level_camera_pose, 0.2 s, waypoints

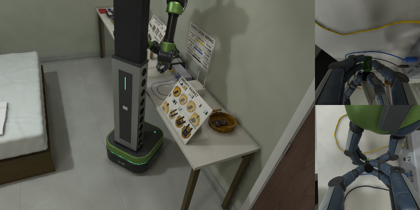R 135 1100 1906, -4 91 40, 92 -13 38, 8, tips 0 -13 144, 12 13 146, -12 12 146. L 134 1128 1925, 8 83 -55, 99 -1 13, 14, tips 0 17 144, 12 -13 145, -12 -15 146. Base. Camera 1208, 5 62 78, 100 -8 0
R534775726496591540592487538008t500500500i500500500m500500500 L534782731508583445599499513014t500500500i500500500m500500500 B500500500

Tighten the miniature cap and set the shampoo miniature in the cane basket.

R534775726496591540591487539000t500528483i500474486m500477489 L534782732509583445599499513047t500518501i500480501m500481500 B500500501
